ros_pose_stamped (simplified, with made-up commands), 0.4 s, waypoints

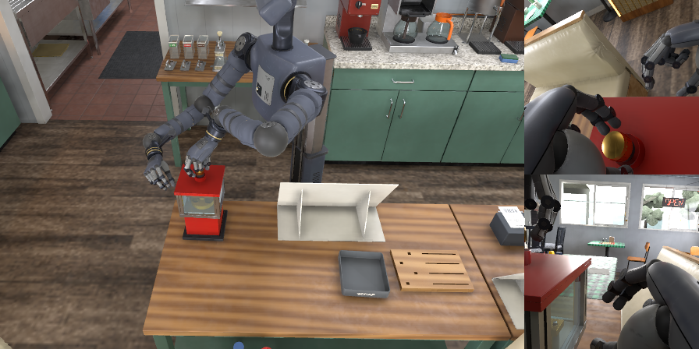R 545 55 983, -23 75 -62, 57 62 53, 41, tips 15 19 124, 24 75 125, 6 75 125, -10 40 66, -21 39 60. L 446 132 1077, 0 -1 -100, -99 -13 0, 43, tips 15 -18 125, 24 -75 126, 6 -76 126, -10 -40 66, -22 -39 60. Base. Camera 759 1207 2000, -35 -67 -65, -89 46 1
right_pose: {position: {x: 0.5454, y: 0.0550, z: 0.9828}, orientation: {x: -0.232, y: -0.871, z: -0.367, w: 0.231}}
right_gripper: {position: 0.0409}
right_thumb: {thumb_x: 0.0152, thumb_y: 0.0189, thumb_z: 0.1245}
right_index: {index_x: 0.0240, index_y: 0.0748, index_z: 0.1253}
right_middle: {middle_x: 0.0061, middle_y: 0.0748, middle_z: 0.1253}
right_ring: {ring_x: -0.0096, ring_y: 0.0400, ring_z: 0.0659}
right_little: {little_x: -0.0213, little_y: 0.0387, little_z: 0.0598}
left_pose: {position: {x: 0.4455, y: 0.1317, z: 1.0773}, orientation: {x: 0.753, y: -0.658, z: 0.003, w: 0.001}}
left_gripper: {position: 0.0427}
left_thumb: {thumb_x: 0.0146, thumb_y: -0.0176, thumb_z: 0.1251}
left_index: {index_x: 0.0239, index_y: -0.0749, index_z: 0.1258}
left_middle: {middle_x: 0.0060, middle_y: -0.0756, middle_z: 0.1255}
left_ring: {ring_x: -0.0098, ring_y: -0.0401, ring_z: 0.0660}
left_little: {little_x: -0.0215, little_y: -0.0394, little_z: 0.0596}
base: {forward: 0.0000, left: 0.0000, turn_left: 0.000}

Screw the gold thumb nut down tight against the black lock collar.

right_pose: {position: {x: 0.5455, y: 0.0547, z: 0.9826}, orientation: {x: -0.232, y: -0.871, z: -0.368, w: 0.231}}
right_gripper: {position: 0.0410}
right_thumb: {thumb_x: 0.0152, thumb_y: 0.0185, thumb_z: 0.1244}
right_index: {index_x: 0.0240, index_y: 0.0753, index_z: 0.1253}
right_middle: {middle_x: 0.0061, middle_y: 0.0753, middle_z: 0.1253}
right_ring: {ring_x: -0.0096, ring_y: 0.0399, ring_z: 0.0658}
right_little: {little_x: -0.0213, little_y: 0.0386, little_z: 0.0598}
left_pose: {position: {x: 0.4457, y: 0.1311, z: 1.0772}, orientation: {x: 0.752, y: -0.659, z: 0.003, w: 0.001}}
left_gripper: {position: 0.0240}
left_thumb: {thumb_x: 0.0147, thumb_y: -0.0291, thumb_z: 0.1242}
left_index: {index_x: 0.0240, index_y: -0.0630, index_z: 0.1249}
left_middle: {middle_x: 0.0060, middle_y: -0.0671, middle_z: 0.1245}
left_ring: {ring_x: -0.0098, ring_y: -0.0400, ring_z: 0.0656}
left_little: {little_x: -0.0214, little_y: -0.0394, little_z: 0.0597}
base: {forward: 0.0001, left: 0.0000, turn_left: 0.000}
